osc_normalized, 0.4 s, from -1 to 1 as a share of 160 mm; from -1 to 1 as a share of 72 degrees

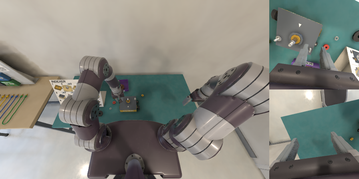R 266 -393 305, 0 0 -100, 0 100 0, 94. L 378 133 146, 0 -1 -100, -19 98 -1, 36. Base. Head 0 57. Camera 11 -1 873, 54 0 -84, 0 -100 0

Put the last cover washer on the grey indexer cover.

[0.000, 0.000, 0.000, 0.000, 0.000, 0.000, -1.00, -0.140, 0.464, -0.339, 0.000, -0.001, 0.065, 0.24, 0.000, 0.000, 0.000, 0.000, 0.000]
